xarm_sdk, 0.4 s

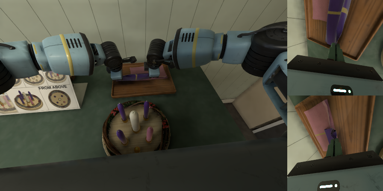R 636 -97 88, 41 0 -91, -91 1 -41, 2. L 635 79 88, 41 -1 -91, -91 0 -41, 3. Base. Head -6 54. Camera 180 -7 516, 58 -6 -81, -10 -99 0
right.set_servo_cartesian([635.6, -96.8, 87.8, -156.0, 0.1, -90.5])
right.set_gripper_position(17)
left.set_servo_cartesian([634.8, 78.9, 87.9, -156.0, -0.3, -90.3])
left.set_gripper_position(20)
base.move(0.0, 0.0, 0.0)
head.move(-5.8, 54.3)

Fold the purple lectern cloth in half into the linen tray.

right.set_servo_cartesian([618.4, -96.8, 72.5, -156.4, 0.1, -90.5])
right.set_gripper_position(0)
left.set_servo_cartesian([618.6, 78.9, 73.3, -156.6, -0.3, -90.3])
left.set_gripper_position(4)
base.move(0.0, 0.2, 0.0)
